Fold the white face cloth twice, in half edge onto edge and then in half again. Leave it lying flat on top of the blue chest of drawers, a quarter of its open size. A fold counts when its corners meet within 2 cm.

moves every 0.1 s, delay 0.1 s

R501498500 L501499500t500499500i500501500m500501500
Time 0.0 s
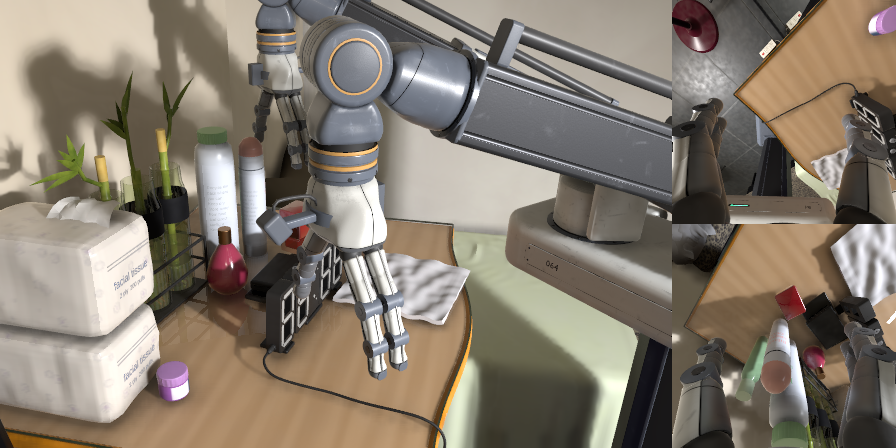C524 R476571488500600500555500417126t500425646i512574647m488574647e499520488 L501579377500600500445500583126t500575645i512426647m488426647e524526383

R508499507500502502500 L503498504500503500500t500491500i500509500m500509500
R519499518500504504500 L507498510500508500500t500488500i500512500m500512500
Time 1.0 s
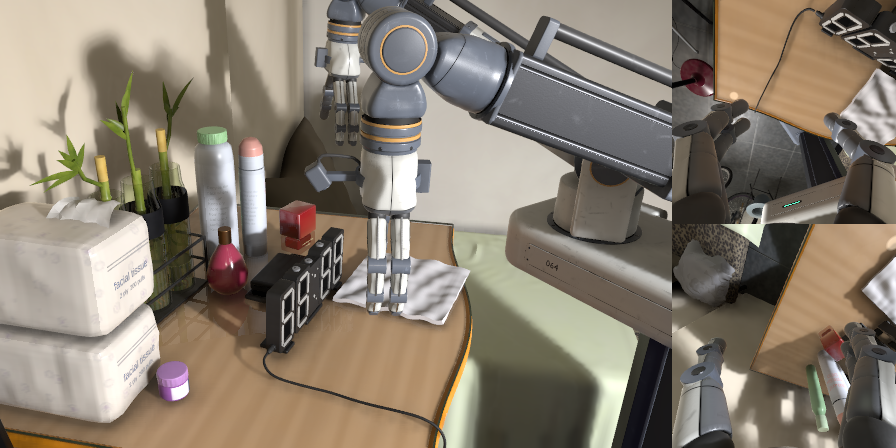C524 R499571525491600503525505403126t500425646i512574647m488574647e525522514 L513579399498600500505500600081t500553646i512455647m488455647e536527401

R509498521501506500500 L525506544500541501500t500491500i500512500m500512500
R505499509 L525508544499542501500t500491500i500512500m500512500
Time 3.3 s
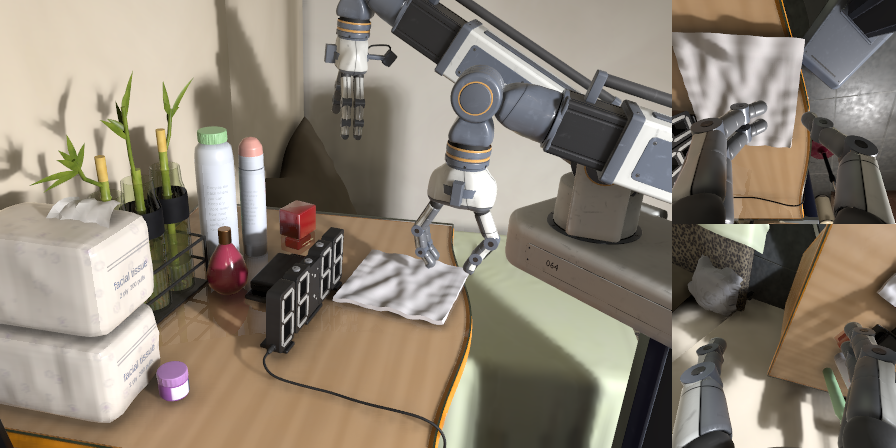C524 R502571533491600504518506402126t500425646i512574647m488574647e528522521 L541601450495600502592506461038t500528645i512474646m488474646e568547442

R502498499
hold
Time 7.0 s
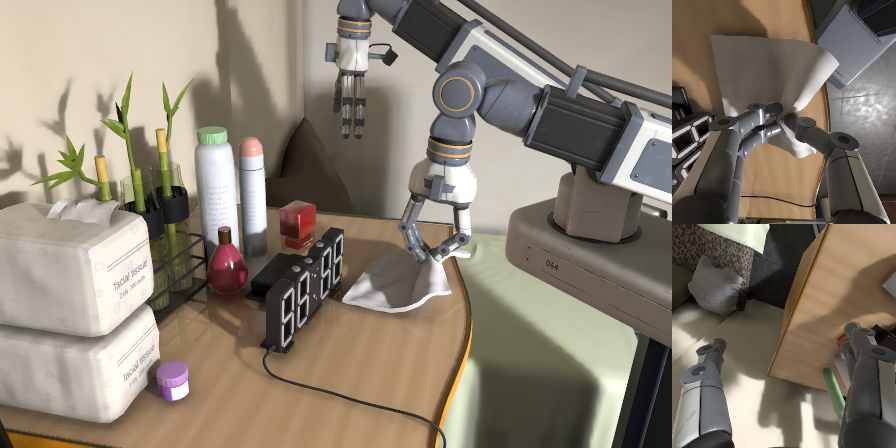C524 R502571532491599504518506402126t500425646i512574647m488574647e528522521 L533600454492600504591509461000t500508643i512491645m488491645e561545445

hold
hold
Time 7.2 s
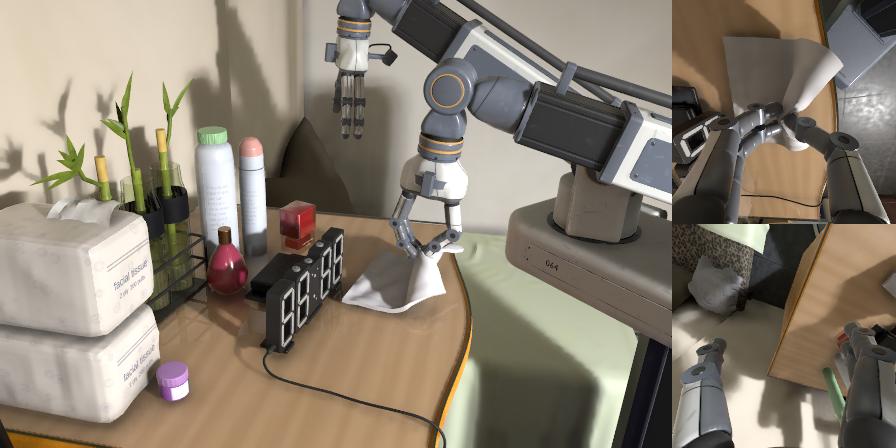C524 R502571532491600504518506402126t500425646i512574647m488574647e528522521 L531599455491600504591509461000t500508643i512491645m488491645e560545446

hold
hold
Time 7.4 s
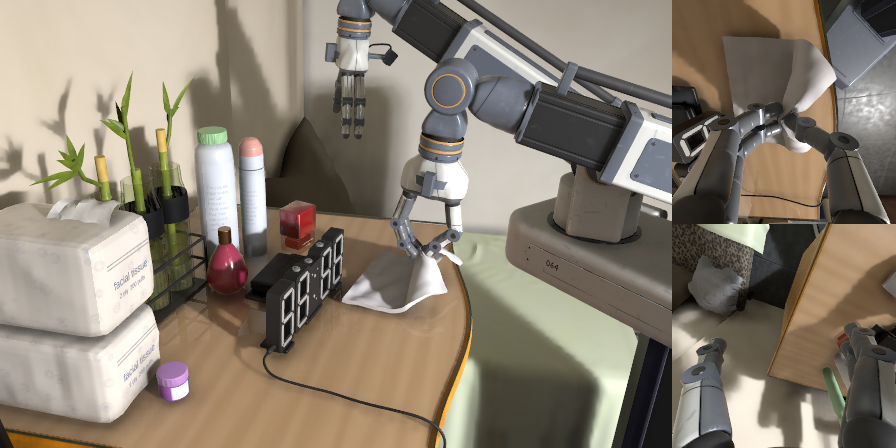C524 R502571532491600504518506402126t500425646i512574647m488574647e528522521 L531599455491600504591510461000t500508643i512491645m488491645e560545445

hold
L501499500
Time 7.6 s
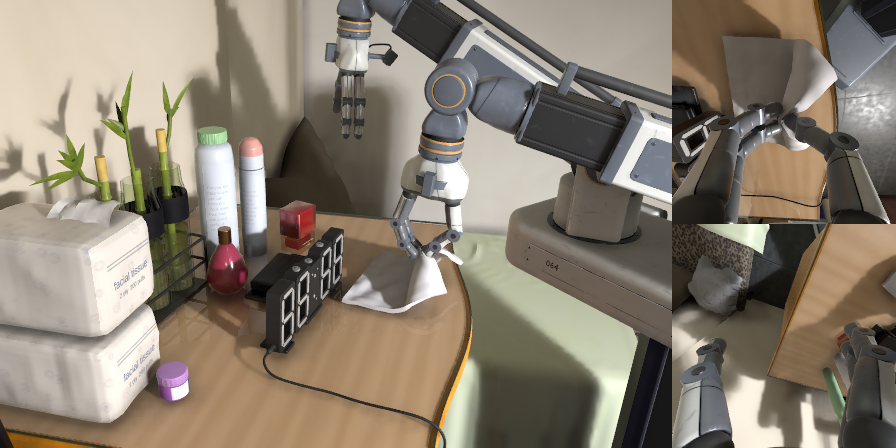C524 R502571532491600504518506402126t500425646i512574647m488574647e528522521 L531600455491600504591510461000t500508643i512491645m488491645e560545445

hold
hold
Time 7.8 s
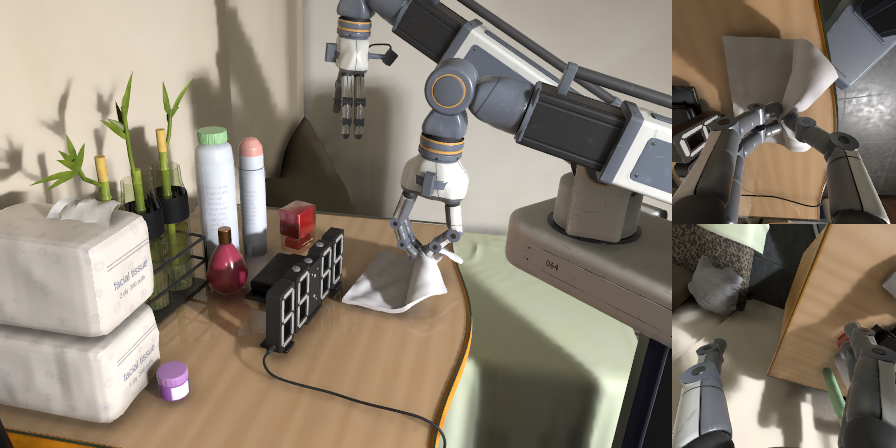C524 R502571532491600504518506402126t500425646i512574647m488574647e528522521 L531600455491600504591510461000t500508643i512491645m488491645e560545445

hold
hold
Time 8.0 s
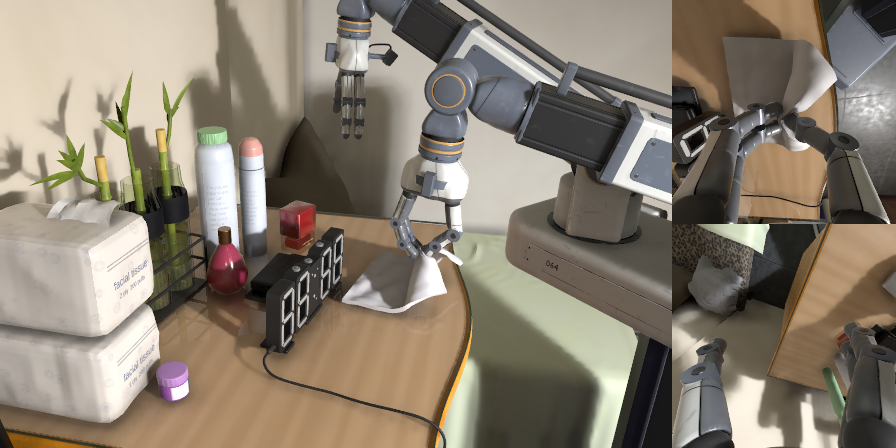C524 R502571532491600504518506402126t500425646i512574647m488574647e528522521 L531600455491600504591510461000t500508643i512491645m488491645e560545446

hold
hold
hold
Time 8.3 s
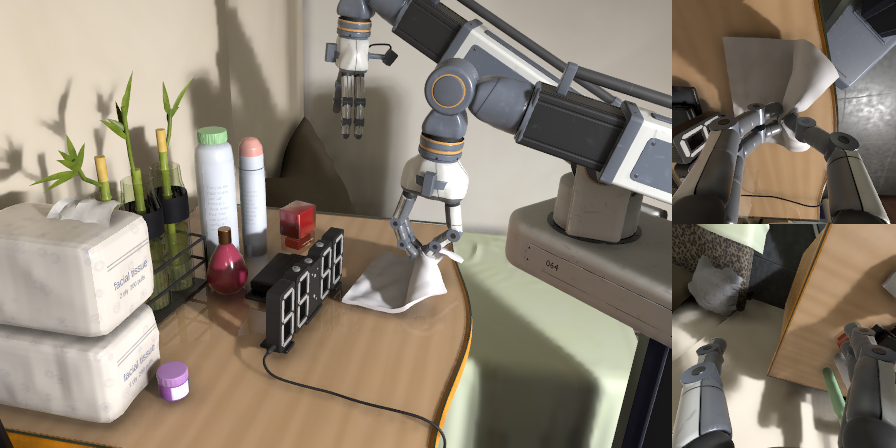C524 R502571532491600504518506402126t500425646i512574647m488574647e528522521 L531600455491600504591510461000t500508643i512491645m488491645e560545446

hold
hold
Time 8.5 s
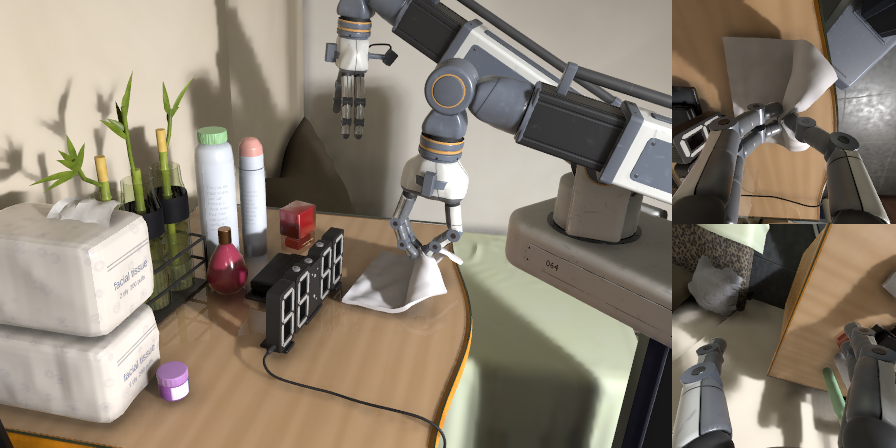C524 R502571532491600504518506402126t500425646i512574647m488574647e528522521 L531600455491600504591510461000t500508643i512491645m488491645e560545446

L499499500
L490501506500500501500
L481504511501500502500
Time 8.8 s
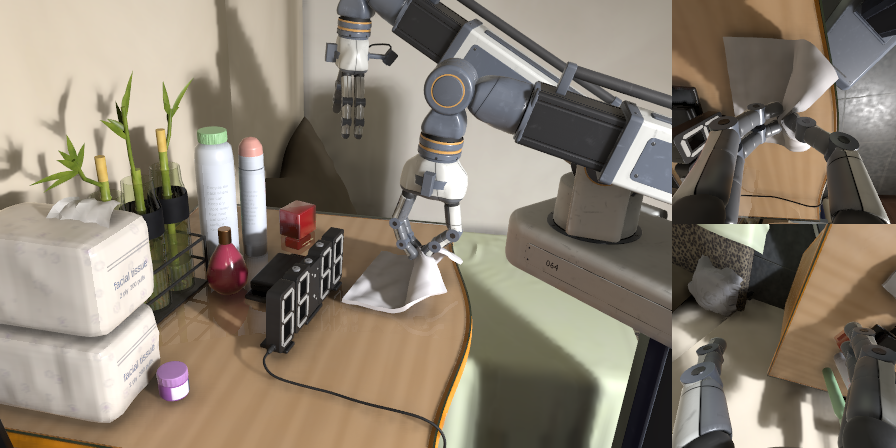C524 R502571532491600504518506402126t500425646i512574647m488574647e528522521 L531600455491600504591510461000t500508643i512491645m488491645e560545446

L477509513501500503500
L480512511501500503500
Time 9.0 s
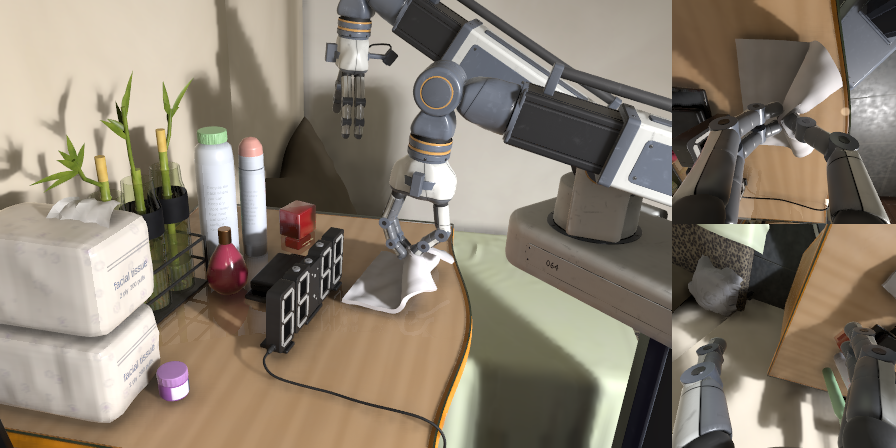C524 R502571532491600504518506402126t500425646i512574647m488574647e528522521 L525602459489599505591512461000t500508643i512491645m488491645e555546448

L486516508501500502500
L492517505
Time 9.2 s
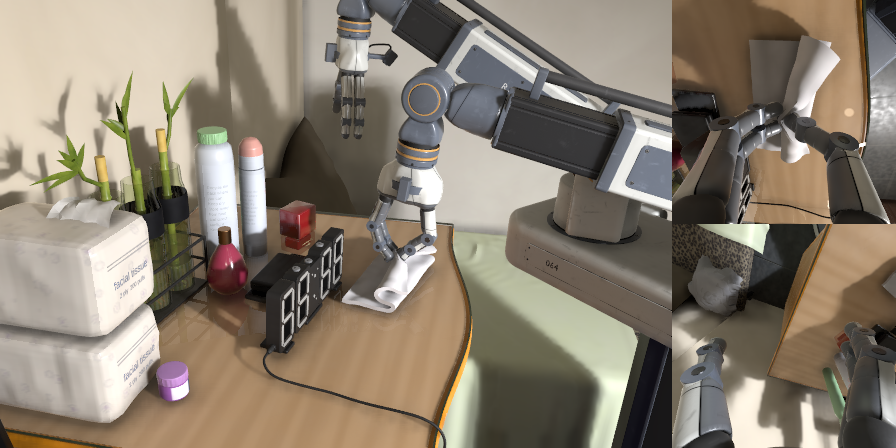C524 R502571532491599504518506402126t500425646i512574647m488574647e528522521 L522604460488599505591513461000t500508643i512491645m488491645e553548449

L497510502t500503501i500498501m500498500
L500502500t500512502i500489502m500489501
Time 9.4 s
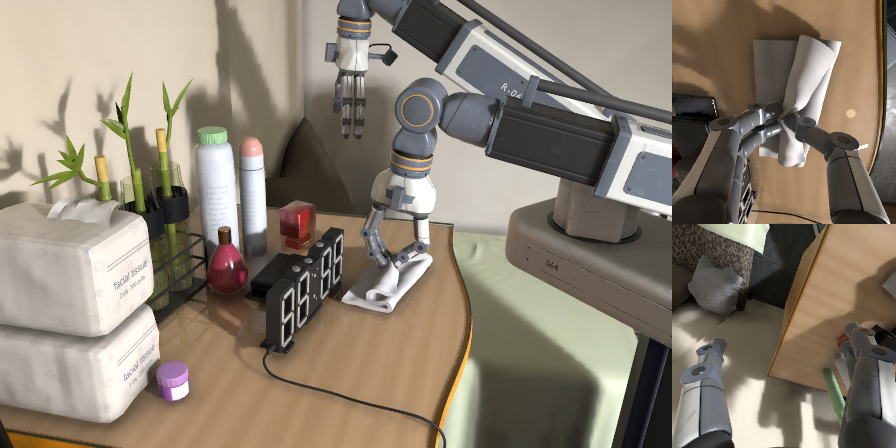C524 R502571532491600504518506402126t500425646i512574647m488574647e528522521 L521608461488599505591513461000t500508643i512491645m488491645e551551450

L501496500t500519503i500483502m500483502
L501494500i500485501m500484501
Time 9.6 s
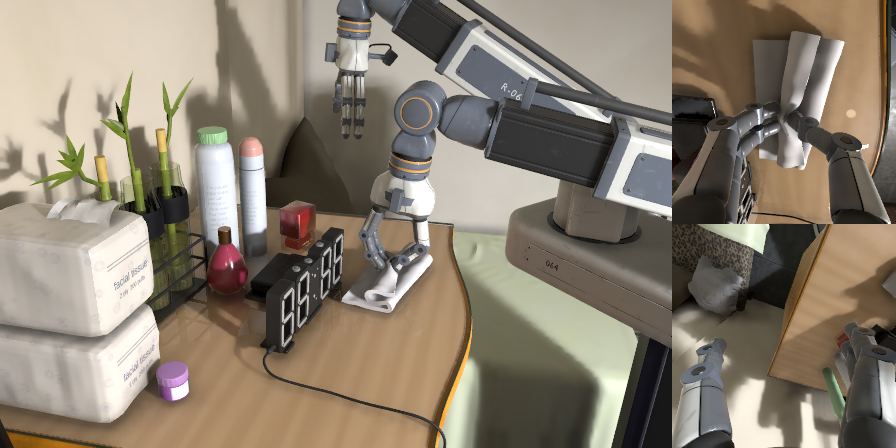C524 R502571532491600504518506402126t500425646i512574647m488574647e528522521 L520607461488599505591513461018t500518645i512483646m488483646e551551450

L501493499
L501492499t500504500m500496500
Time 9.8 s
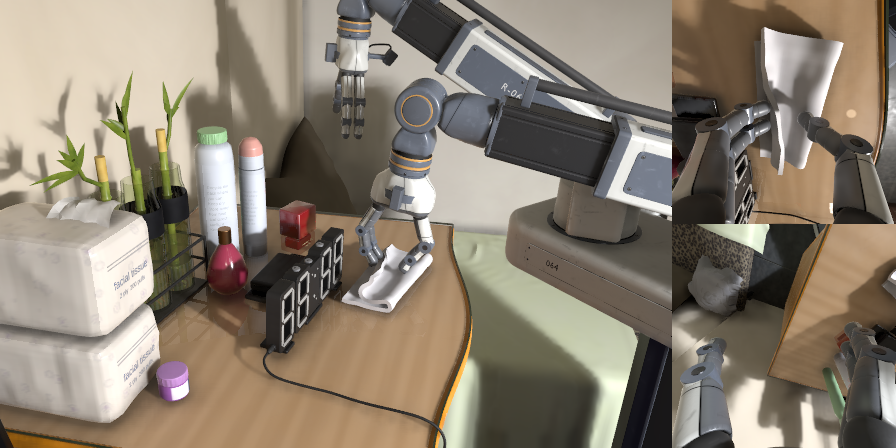C524 R502571532491600504518506402126t500425646i512574647m488574647e528522521 L520606461487599505591514461035t500526646i512475647m488474647e551550450

L501488499i500498500
L501483500
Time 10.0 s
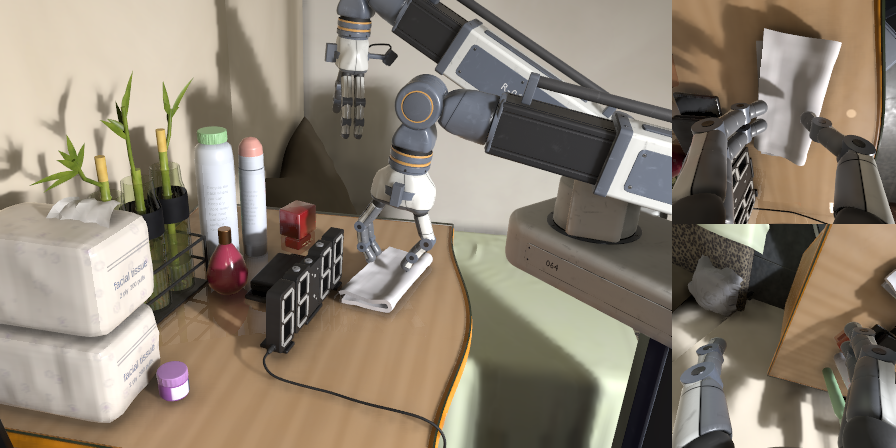C524 R502571532491600504518506402126t500425646i512574647m488574647e528522521 L520605461487599505591514461037t500527646i512474647m488473647e551550450

L501476500
L501473499500501500500t500501500i500499500m500499500
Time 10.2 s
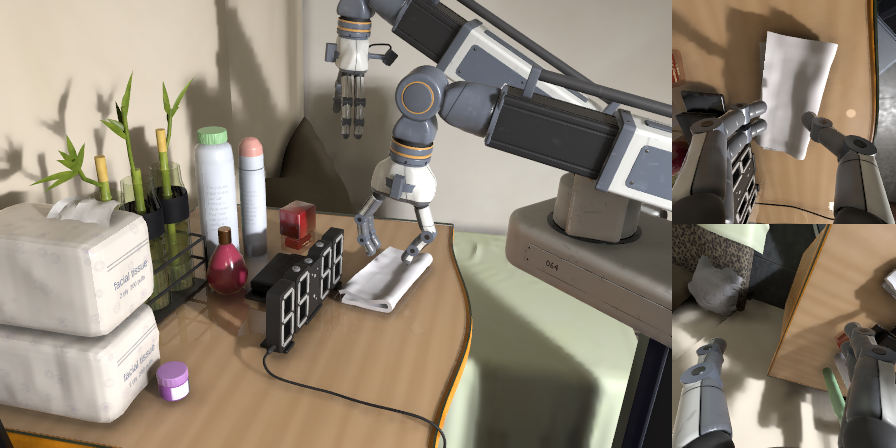C524 R502571532491600504518506402126t500425646i512574647m488574647e528522521 L520602461487599505591514461038t500528646i512473647m488473647e551547450

L499479496499508500500
L497488492499517499500t500501500i500499500
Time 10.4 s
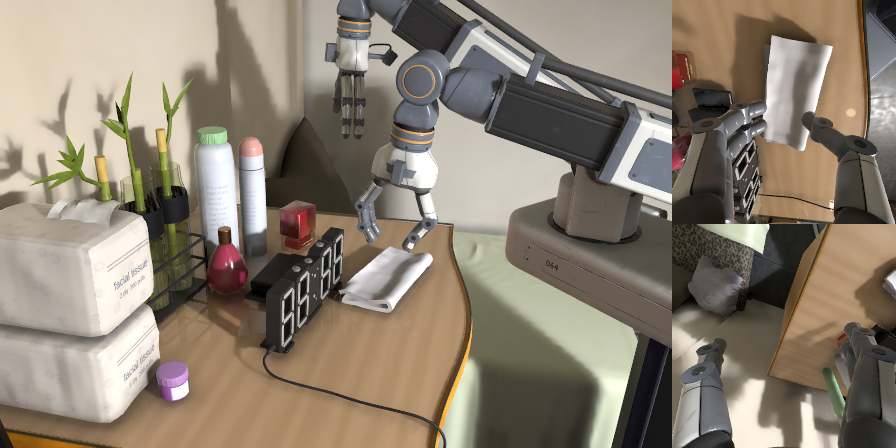C524 R502571532491600504518506402126t500425646i512574647m488574647e528522521 L520595461488599505590513457039t500528646i512473647m488473647e551541450

L495494488498527499500
L494496485498536499500
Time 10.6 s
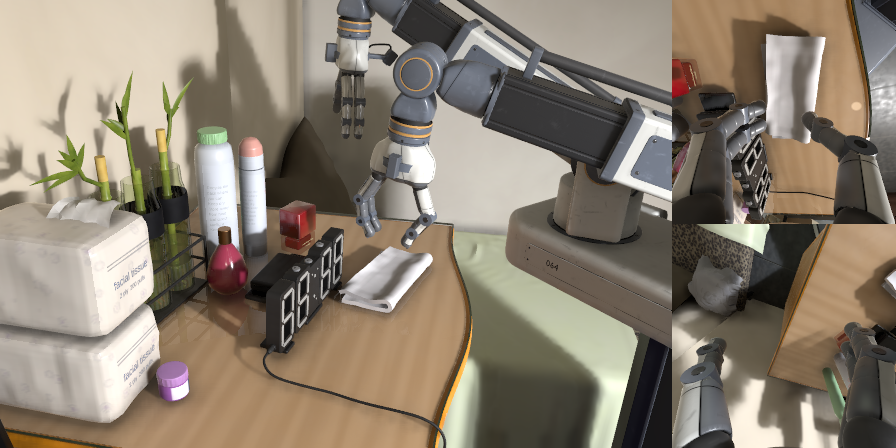C524 R502571532491600504518506402126t500425646i512574647m488574647e528522521 L519594459490599506581512443039t500529646i512472647m488472647e549540448

L493498482498544498500
L492500480498549498500
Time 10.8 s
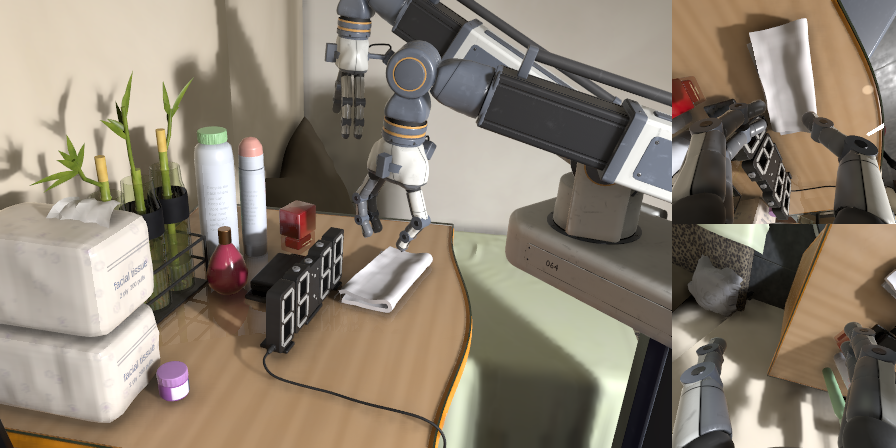C524 R502571532491600504518506402126t500425646i512574647m488574647e528522521 L518594457492599507567511427039t500529646i512472647m488472647e547540447

L492504479499551499500
L492508479501551499500
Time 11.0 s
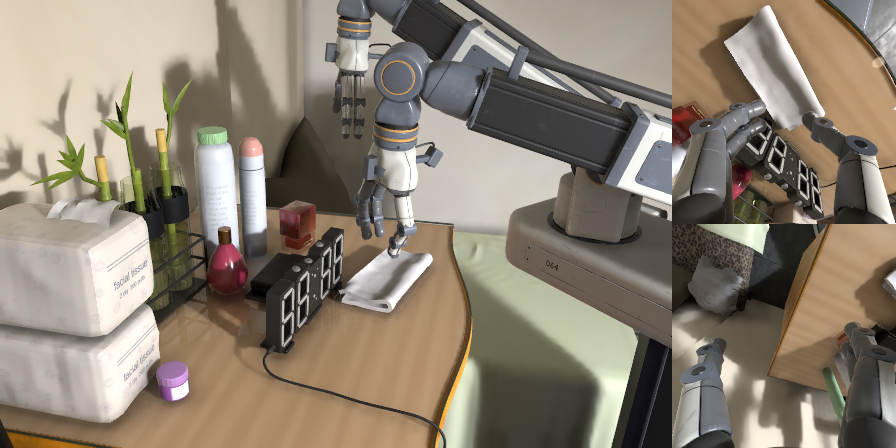C524 R502571532491600504518506402126t500425646i512574647m488574647e528522521 L516595452497600509530509405040t500529646i512472647m488472647e542540441

L493511481501548499500
L493512483501542500500
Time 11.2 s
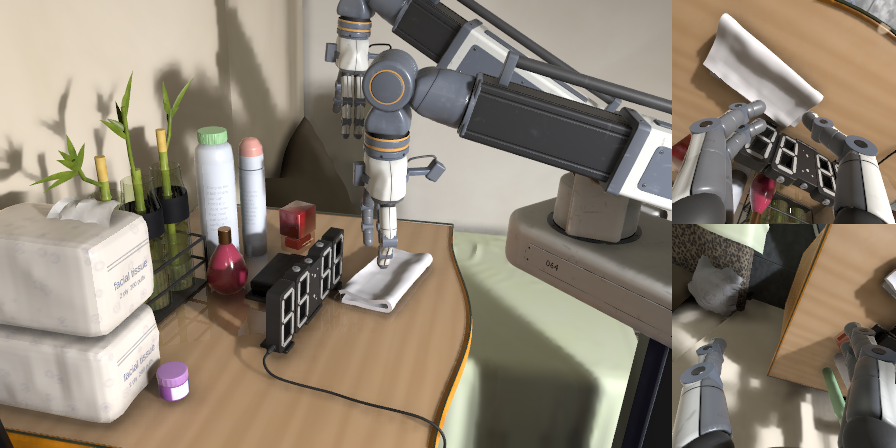C524 R502571532491600504518506402126t500425646i512574647m488574647e528522521 L515597448500599510504510401040t500529646i512472647m488472647e540541439

L495510487502533500500
L497508489502524500500
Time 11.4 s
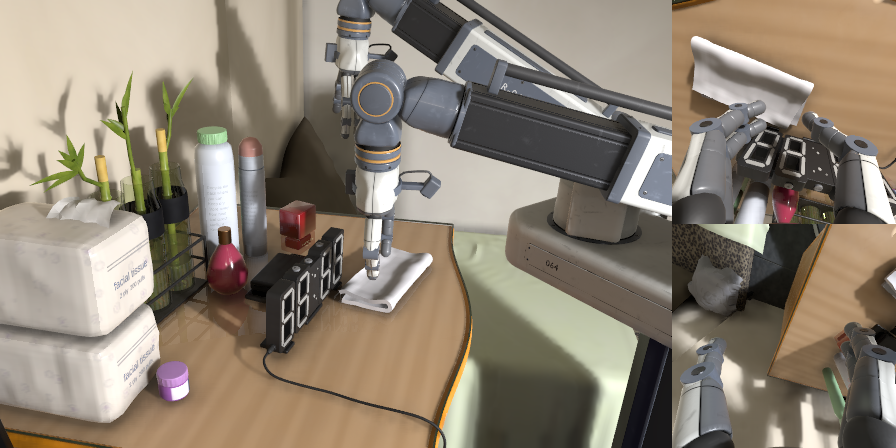C524 R502571532491600504518506402126t500425646i512574647m488574647e528522521 L513600445504599511472512405040t500529646i512472647m488472647e535544435

L499504494501514500500
hold
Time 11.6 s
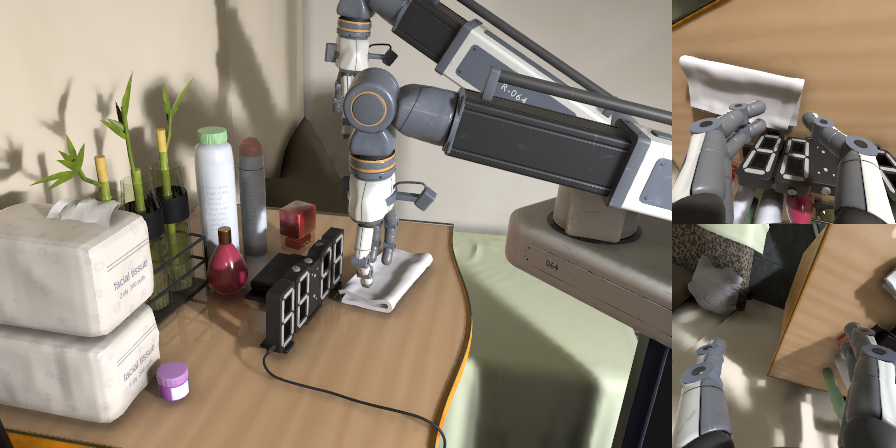C524 R502571532491600504518506402126t500425646i512574647m488574647e528522521 L513601444505599512462513409040t500529646i512472647m488472647e534545433

L501499500
hold
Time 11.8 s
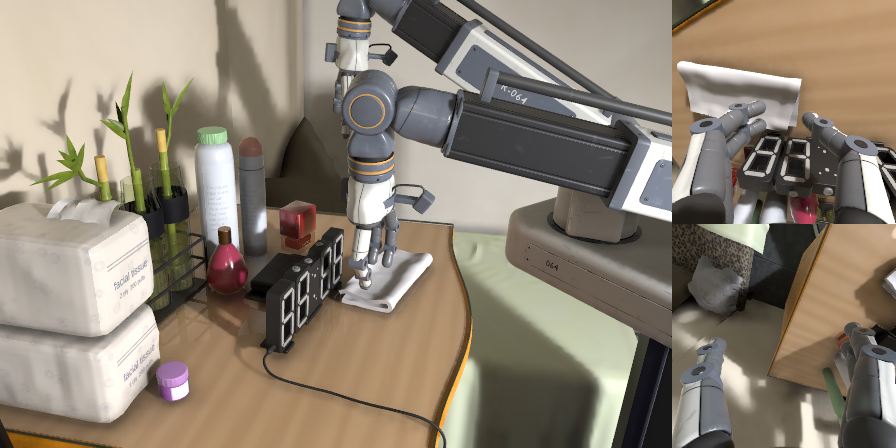C524 R502571532491600504518506402126t500425646i512574647m488574647e528522521 L513601444505599511461512409040t500529646i512472647m488472647e534545433

hold
L498511500500505501500
L496522500500509501500
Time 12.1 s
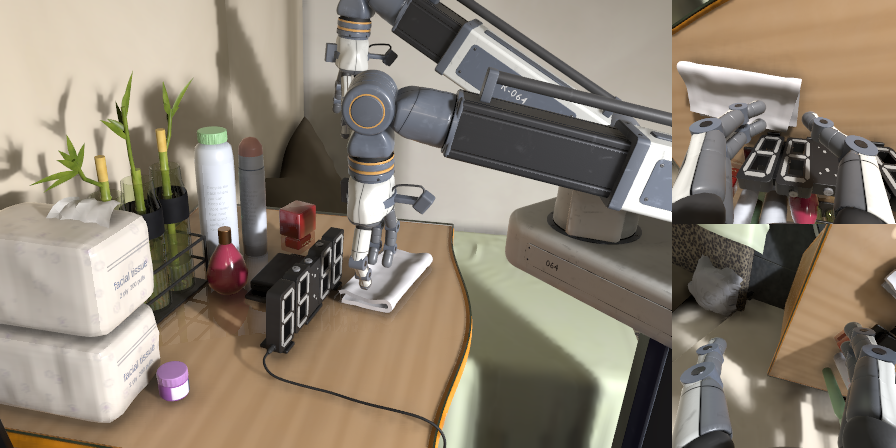C524 R502571532491600504518506402126t500425646i512574647m488574647e528522521 L513601444505599511461512409040t500529646i512472647m488472647e534545433

L497524500500508500500
L499516499
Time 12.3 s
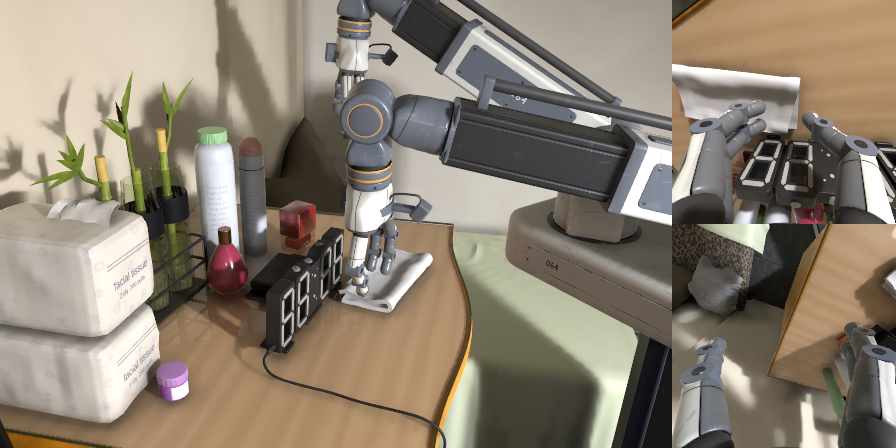C524 R502571532491600504518506402126t500425646i512574647m488574647e528522521 L511607444506599511454512412040t500529646i512472647m488472647e532551434

L501510499
L501507499
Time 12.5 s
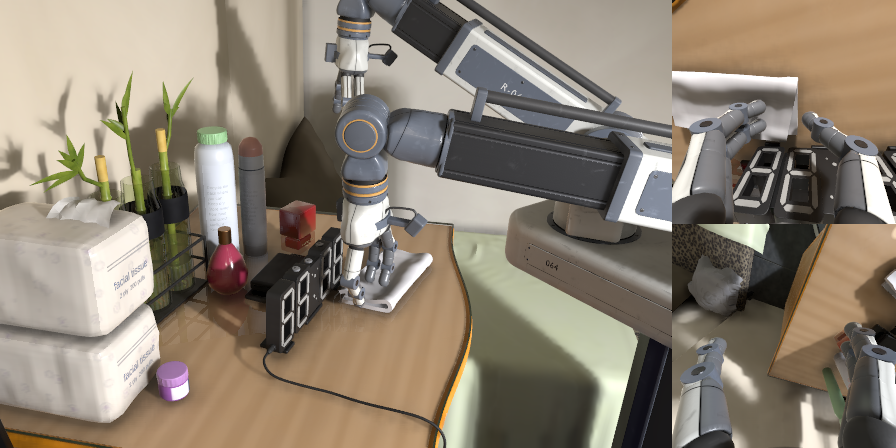C524 R502571532491600504518506402126t500425646i512574647m488574647e528522521 L511609444506599511453512413040t500529646i512472647m488472647e532552434

hold
hold
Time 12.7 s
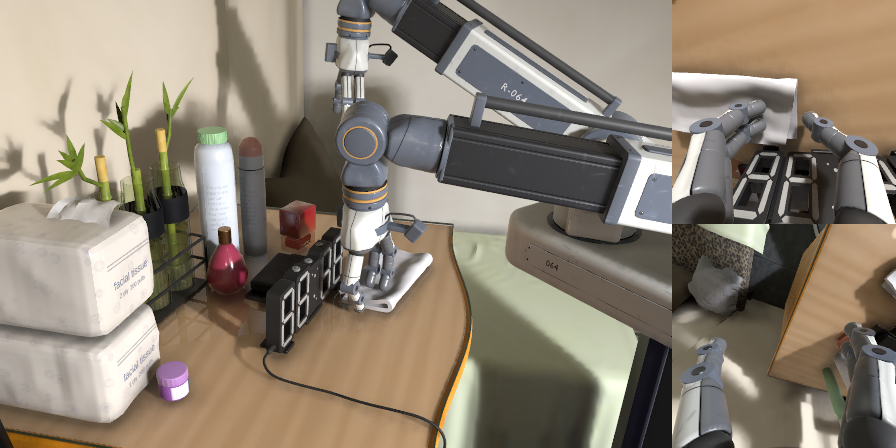C524 R502571532491600504518506402126t500425646i512574647m488574647e528522521 L511611444506599511453512413039t500529645i512472647m488472647e532554434

hold
Lt500492500i500509500m500509500
Lt500488500i500512500m500512500
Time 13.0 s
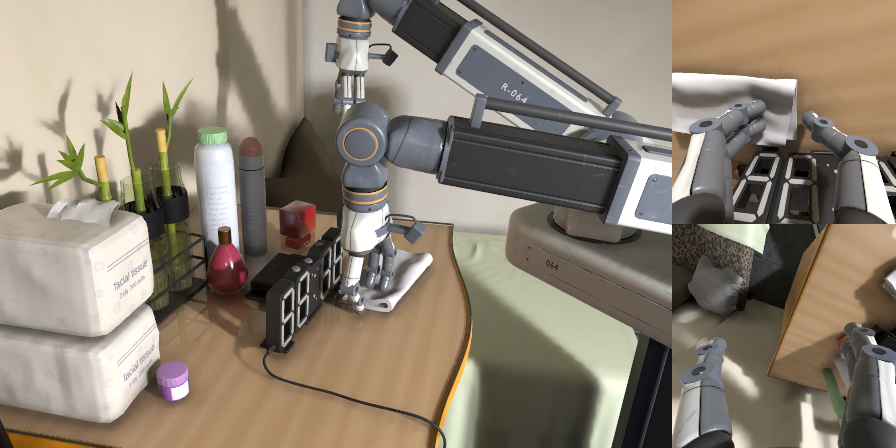C524 R502571532491600504518506402126t500425646i512574647m488574647e528522521 L511611444506599511453512413037t500528646i512473647m488473647e532554434

Lt500488500i500512500m500512500
Lt500497500i500502500m500502500
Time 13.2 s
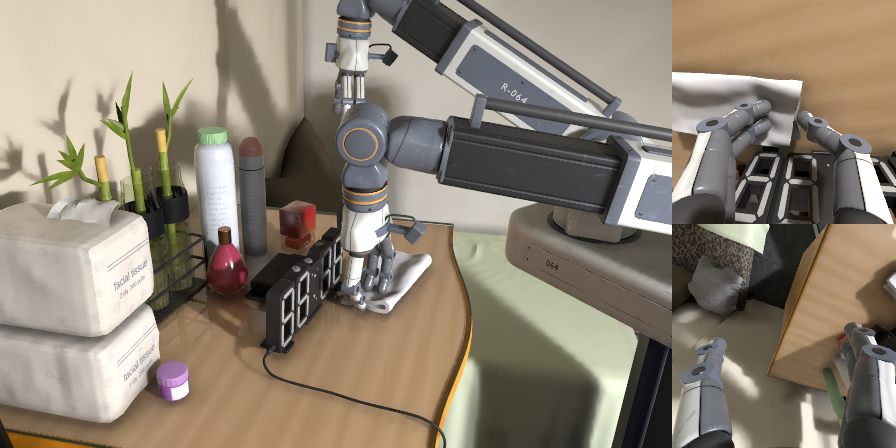C524 R502571532491600504518506402126t500425646i512574647m488574647e528522521 L511611444506599511453512413020t500519646i512481647m488481647e532554434

L501500499t500496499i500504499m500504499
Lt500493497i500507498m500507498
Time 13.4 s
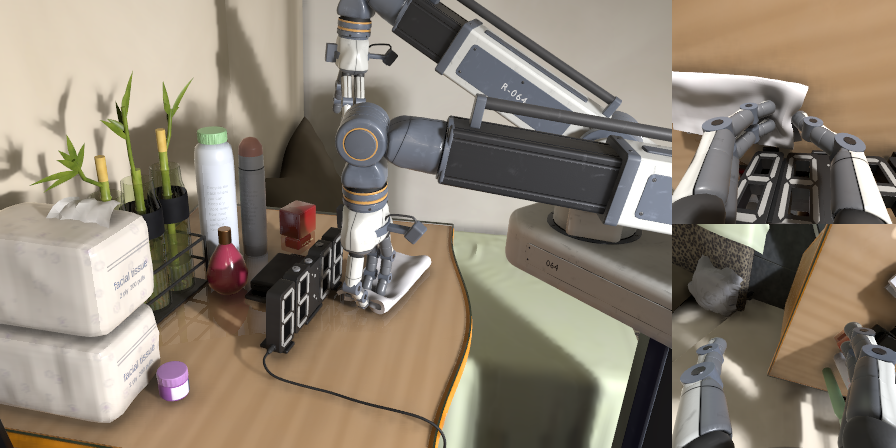C524 R502571532491600504518506402126t500425646i512574647m488574647e528522521 L511611444506599511453512413019t500518645i512482647m488482647e532554434

Lt500491497i500508498m500508498
hold
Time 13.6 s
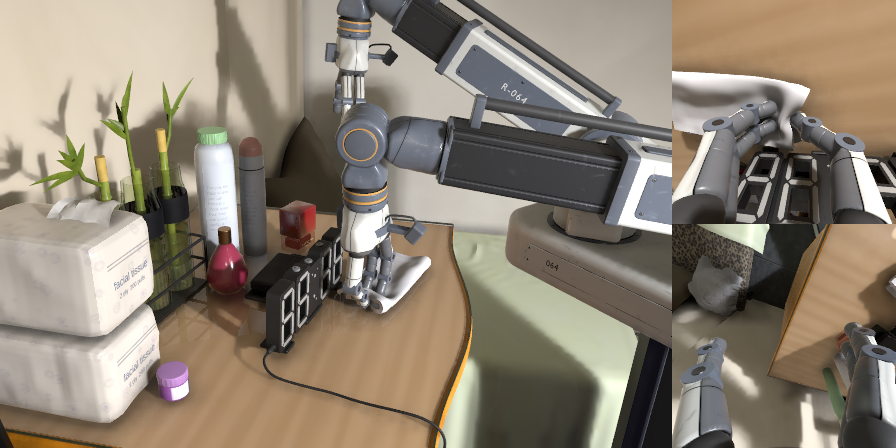C524 R502571532491600504518506402126t500425646i512574647m488574647e528522521 L511611444506599511453512413011t500514644i512486646m488486646e532554434

Lt500495499i500504499m500504499
Li500504499m500504499
Lt500496499
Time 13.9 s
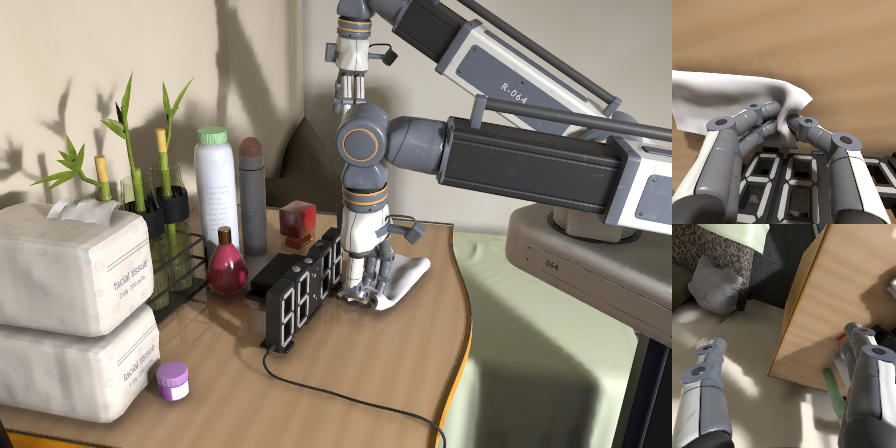C524 R502571532491600504518506402126t500425646i512574647m488574647e528522521 L511611444506599511453512413004t500510643i512489645m488489645e532554434

Li500504499m500504499
L502493501
L503481504t500496499m500504499
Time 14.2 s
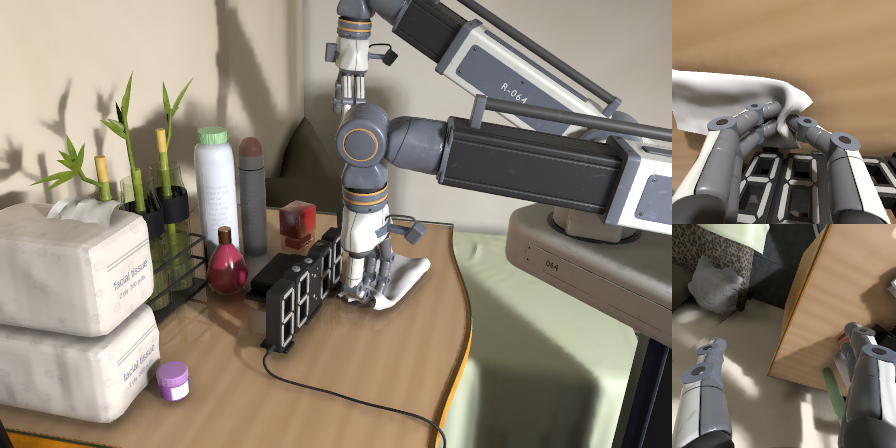C524 R502571532491600504518506402126t500425646i512574647m488574647e528522521 L511611444506599511453512413004t500510643i512489645m488489645e532554434

L506473510
L510473516i500503499m500504499
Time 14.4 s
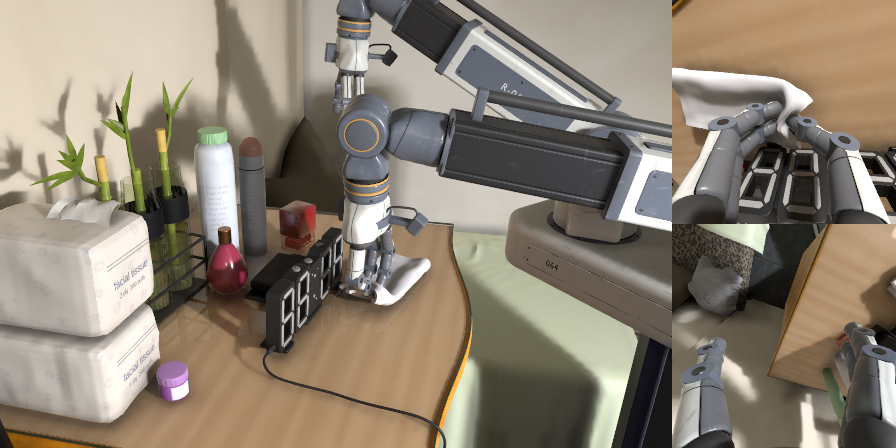C524 R502571532491600504518506402126t500425646i512574647m488574647e528522521 L512607445506599511453512413003t500509643i512490645m488490645e532552434

L514479521i500504499
L516485525501500500500
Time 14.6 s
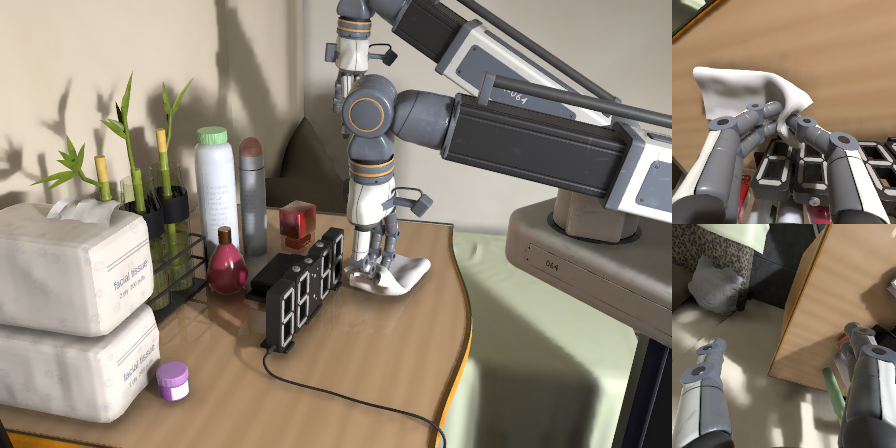C524 R502571532491600504518506402126t500425646i512574647m488574647e528522521 L515601450506599511453512413003t500509644i512490645m488490645e535546439

L514491521t500496498
L508496512
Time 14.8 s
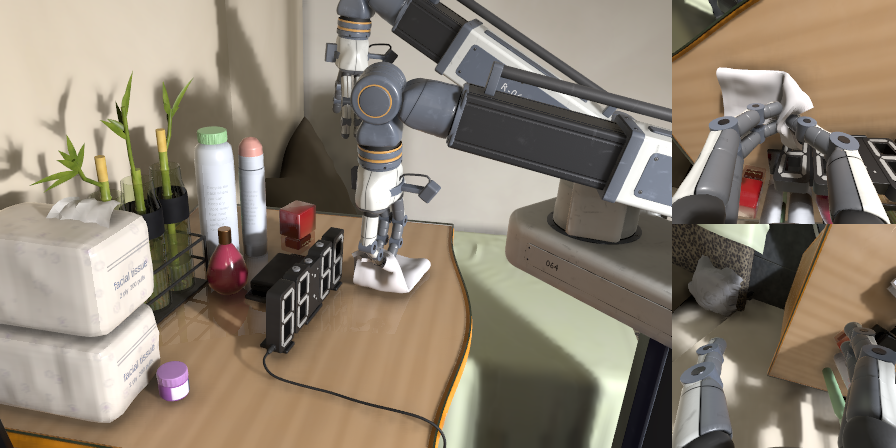C524 R502571532491600504518506402126t500425646i512574647m488574647e528522521 L518600454506599511453513413002t500509644i512490645m488490646e538544442

Lt500496499
Lt500497499i500503499
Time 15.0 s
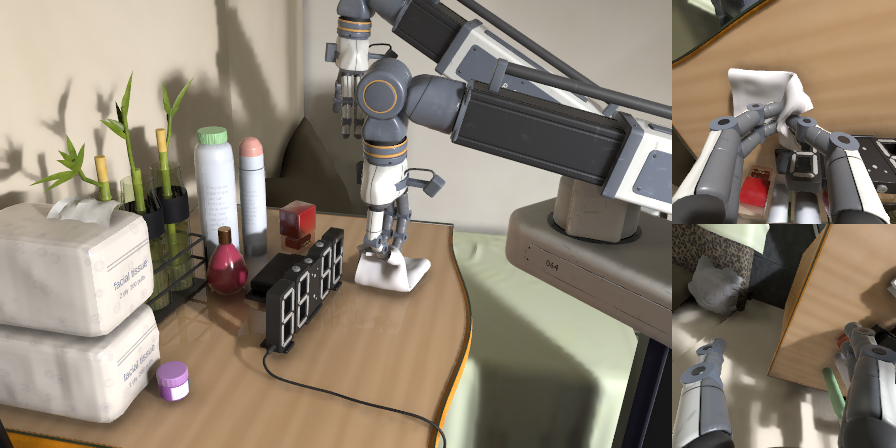C524 R502571532491600504518506402126t500425646i512574647m488574647e528522521 L518599455506599511453513413002t500509644i512490645m488490646e538544443

L501499499
L502499501m500503499
L508500510
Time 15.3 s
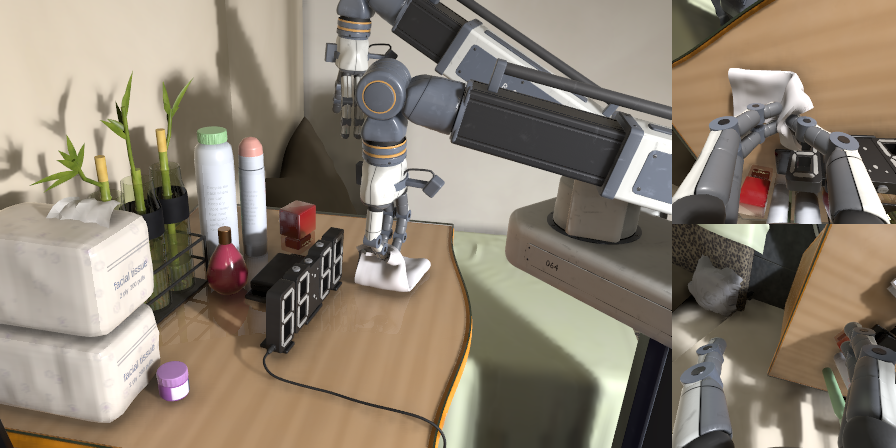C524 R502571532491600504518506402126t500425646i512574647m488574647e528522521 L518599455506599511453513413002t500509644i512490645m488490646e538544443

L515503520501500499500t500498499i500502499
L517507524
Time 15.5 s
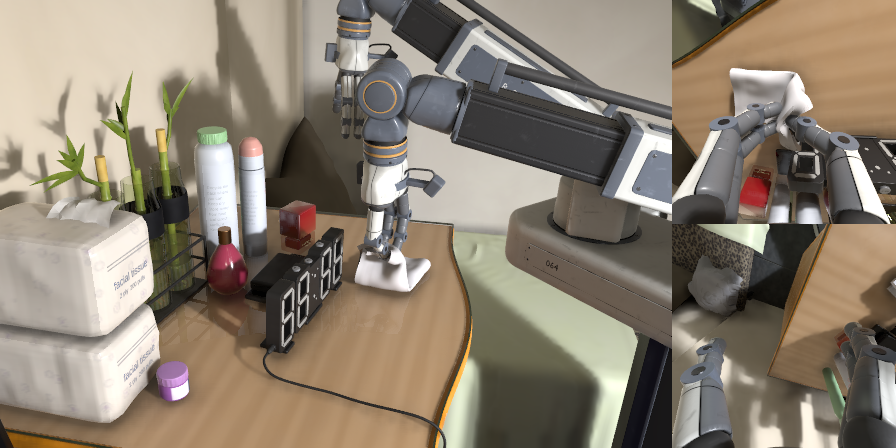C524 R502571532491600504518506402126t500425646i512574647m488574647e528522521 L520600458506599512453513413003t500509644i512490645m488490646e540545446

L515510521i500502500
L511513515
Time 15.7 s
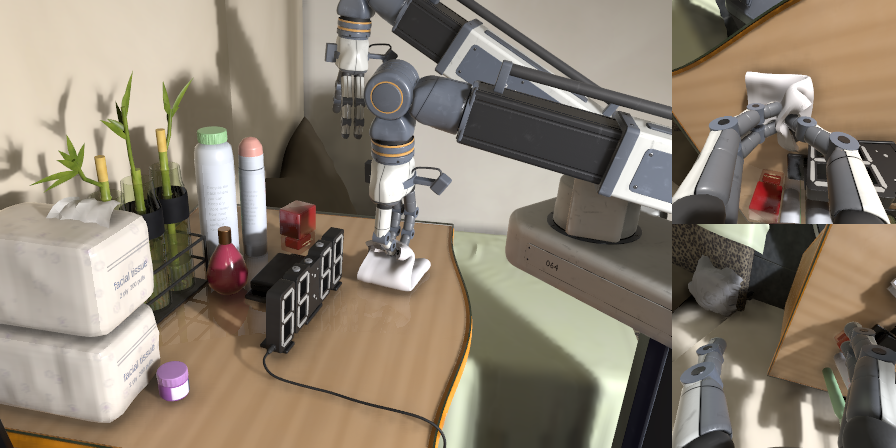C524 R502571532491600504518506402126t500425646i512574647m488574647e528522521 L523602463507599512453514413003t500510644i512490645m488490646e543547450

L507513510m500502500
L504508505t500503500i500497500m500498500
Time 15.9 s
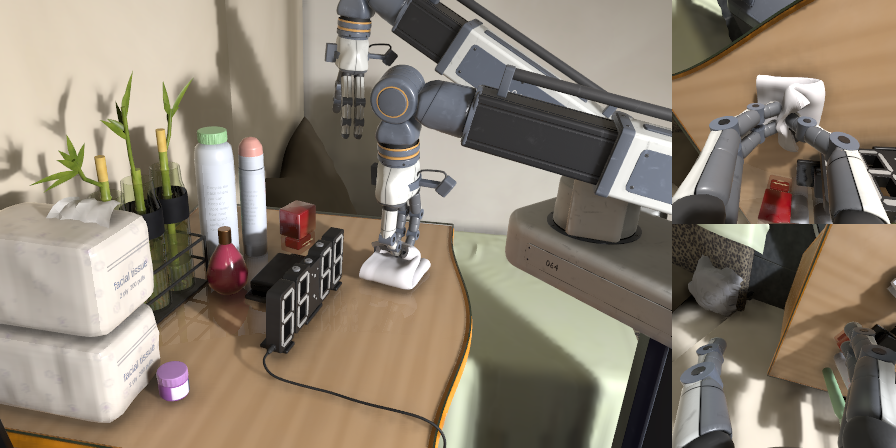C524 R502571532491600504518506402126t500425646i512574647m488574647e528522521 L525605466507599512453514413003t500510644i512490646m488490646e544549452

L503501503t500512502i500489501m500490501
L503496502t500517502i500484501m500484501
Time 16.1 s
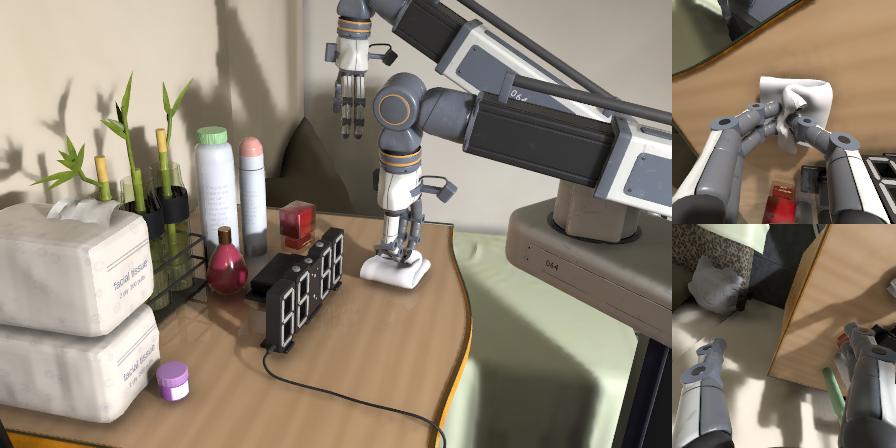C524 R502571532491600504518506402126t500425646i512574647m488574647e528522521 L525606467507599512453514413004t500510644i512490646m488489646e544550452

L503494502t500515501i500486500
L502493502i500491500m500491500
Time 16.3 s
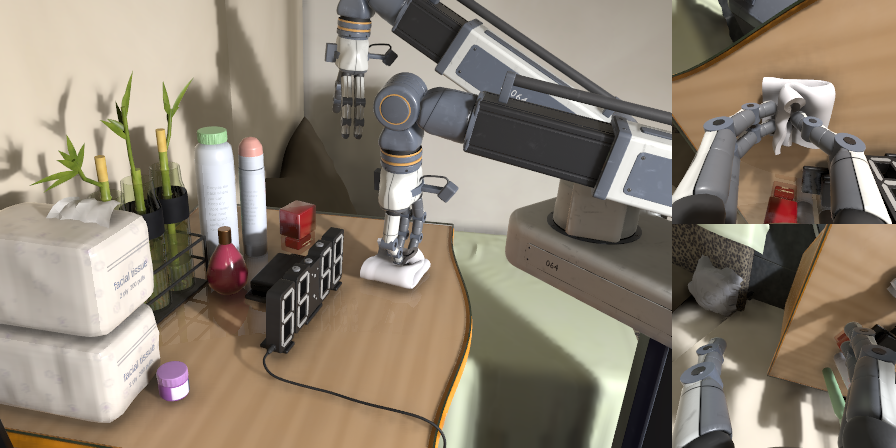C524 R502571532491600504518506402126t500425646i512574647m488574647e528522521 L526605467507599512453514413026t500522646i512479647m488479647e545549452

L502492502i500496500
L502489501
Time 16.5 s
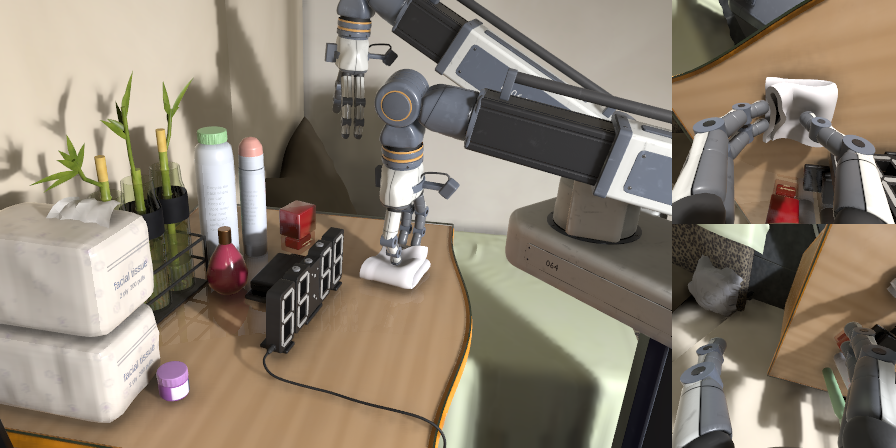C524 R502571532491600504518506402126t500425646i512574647m488574647e528522521 L526604468507599512453514413037t500528645i512474646m488474647e545548453

L502484500
L501476500
